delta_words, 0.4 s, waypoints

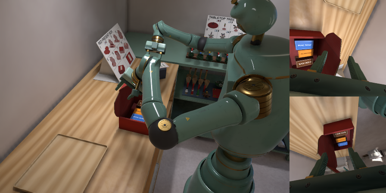R 69 571 1161, -20 76 -62, 96 2 -29, 55. L -61 555 840, -49 81 34, -80 -56 19, 55. Base. Camera 1597, 3 56 83, 100 -5 0

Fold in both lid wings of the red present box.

R left 52 down 7 away 8 tipleft 2 L left 28 down 18 near 31 tipaway 14 cw 9 tipright 28
